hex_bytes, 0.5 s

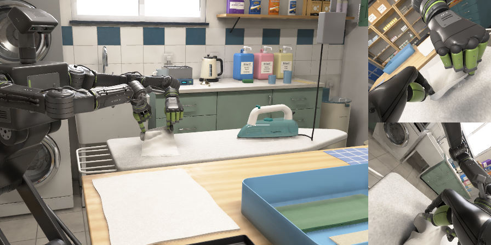R -169 401 1507, 22 96 14, -18 -10 98, 0, tips 15 39 125, 18 52 126, 7 45 63, -10 43 56, -22 42 51. L -58 401 1514, 0 98 -20, -13 20 97, 0, tips 7 -53 120, 20 -33 118, 7 -46 62, -10 -43 56, -22 -42 51. Camera 462, 0 24 97, 100 -1 0

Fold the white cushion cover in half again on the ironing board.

83E8E0930800800801FFF8008008008008008008008008008008008008008008007FC8DA8E4800800801FFF800800800800800800800800800800800800800800800
